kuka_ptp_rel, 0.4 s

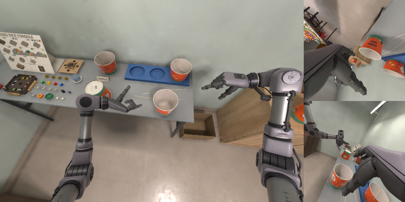R joints 35 40 93 104 -96 -43, 523 -295 1126, -1 48 -88, 27 84 46, 71, tips 15 -12 123, 26 104 125, 5 43 74, -11 40 67, -27 37 60. L joints 18 14 94 -101 88 -6, 524 90 1075, 67 -74 -3, 60 52 61, 71, tips 15 12 123, 26 -105 125, 5 -44 74, -11 -40 66, -27 -37 59. Torso joints 502. Base. Head 0 62. Camera 224 0 1596, 47 0 -88, 0 -100 0

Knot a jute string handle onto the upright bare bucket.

R: PTP_REL {A1 -0.01, A2 0.05, A3 -0.01, A4 0.04, A5 -0.01, A6 -0.01}
R: GRIP(71.2)
L: PTP_REL {A1 -0.03, A2 -0.05, A3 0.03, A4 -0.03, A5 -0.01, A6 0.01}
SET_base({forward 17.5, left 36.8, turn_left 12.50})
